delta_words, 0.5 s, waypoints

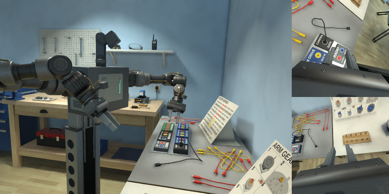R -107 233 728, 70 71 -9, -12 0 -99, 32. L 176 337 1192, -21 77 -61, -97 -26 1, 35. Base. Camera 513, 1 16 99, 100 -3 0

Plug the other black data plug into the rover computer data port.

R right 1 near 1 tipaway 0 L left 42 up 19 near 98 tipaway 24 ccw 32 tipleft 37 B500500500
